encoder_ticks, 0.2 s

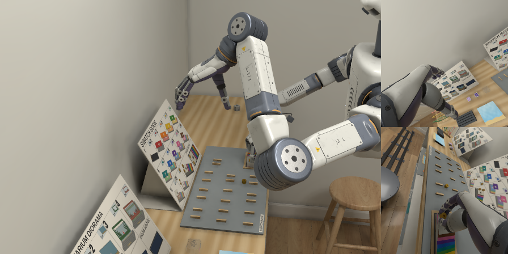R joints 5 71 -36 90 109 -44 -77, 401 -401 49, -1 -1 -100, 45 89 -1, 9, tips 14 35 124, 24 58 125, 6 60 125, -9 40 61, -21 40 55. L joints 81 45 -36 111 65 -115 45, 518 248 549, 0 0 -100, -100 0 0, 96, tips 15 12 123, 21 -106 124, 4 -106 125, -13 -107 122, -28 -104 102. Torso joints 831. Base. Camera 329 1364 1015, 18 -89 -42, -98 -19 -2
2101,2851,1637,3070,3290,1551,1175,9,14,35,124,24,58,125,6,60,125,-9,40,61,-21,40,55,2970,2564,1637,3314,2792,738,2566,96,15,12,123,21,-106,124,4,-106,125,-13,-107,122,-28,-104,102,831,0,0,2048

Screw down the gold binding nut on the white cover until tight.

2075,2910,1574,3149,3213,1772,1455,0,17,45,121,22,53,124,6,55,123,-10,40,59,-21,40,53,2970,2564,1635,3313,2791,739,2565,96,15,12,123,21,-106,124,4,-106,125,-13,-107,122,-28,-104,102,832,0,0,2048
